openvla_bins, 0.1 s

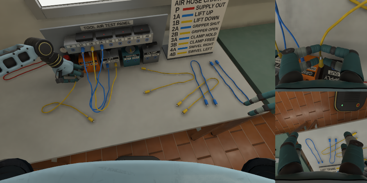R 450 56 458, 0 51 86, -100 0 0, 112, tips 19 -66 131, 19 66 131, -19 66 131, -19 -66 131. L -302 -62 675, 23 43 87, -96 27 12, 0, tips 19 6 108, 19 -7 108, -19 -12 107, -19 12 107. Base. Head 0 60. Camera 615, 0 -51 -86

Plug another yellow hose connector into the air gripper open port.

128 128 128 128 128 128 255 128 128 128 128 128 128 128 128 128 128 128 128 132 129 136 128 128 128 0 128 128 128 128 128 128 128 128 128 128 128 128 128 128 128 128 128
